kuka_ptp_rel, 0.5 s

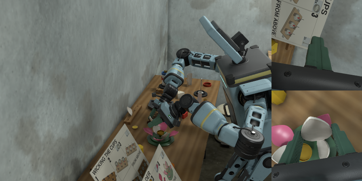R joints 111 40 -117 114 -137 41 66, 523 -105 128, 53 36 -77, 56 -83 -1, 51. L joints 92 75 -63 127 -128 64 -37, 531 333 342, 82 -8 -57, 56 -4 82, 0. Torso joints 472. Base. Camera 516 1651 1096, 6 -91 -40, -100 -5 -2

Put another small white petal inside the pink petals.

R: PTP_REL {A1 -2.67, A2 -5.13, A3 2.30, A4 -0.82, A5 -0.34, A6 3.67, A7 3.19}
R: GRIP(41.4)
L: PTP_REL {A1 -0.19, A2 -0.03, A3 -0.12, A4 -0.07, A5 -0.13, A6 -0.12, A7 0.04}
